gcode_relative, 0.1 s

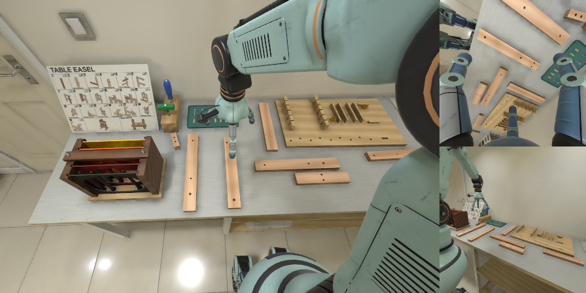R 397 197 280, 1 -1 -100, 100 8 1, 142, tips 0 -82 147, 71 41 147, -71 41 147. Base. Camera 40 213 742, 54 3 -84, 5 -100 0

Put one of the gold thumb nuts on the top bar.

M100 (base) 0.9 -18.0 0.0
